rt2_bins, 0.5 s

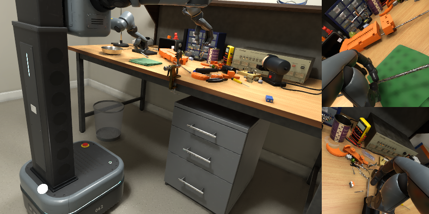R 654 -289 919, 0 0 -100, 84 -54 0, 24, tips 17 27 123, 25 67 124, 6 67 125, -14 67 121. L 529 61 804, 0 0 -100, -98 20 0, 0, tips 17 -37 107, 24 -53 109, 6 -45 64, -14 -43 57. Camera -538 -928 1044, 74 55 -38, 62 -78 10

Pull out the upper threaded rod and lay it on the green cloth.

0 128 128 128 128 128 128 193 128 128 128 128 128 128 128 128 128 128 128 128 118 112 126 128 129 129 255 128 128 128 128 128 128 128 128 128 128 128 128
